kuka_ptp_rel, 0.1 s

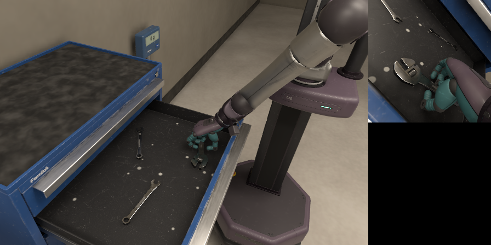R joints -2 60 -38 128 -2 -22 62, 342 -265 6, 0 0 -100, 29 -96 0, 18, tips 16 23 106, 17 68 106, 6 44 73, -10 40 65, -21 39 59. Torso joints 680. Camera 1016 -75 659, -74 -29 -61, -40 92 5

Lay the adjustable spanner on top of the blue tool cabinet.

PTP_REL {A1 0.06, A2 0.30, A3 0.04, A4 -0.11, A5 -0.03, A6 -0.17, A7 0.17}
GRIP(15.1)
SET_thumb({thumb_x 0.4, thumb_y 0.9, thumb_z 0.3})
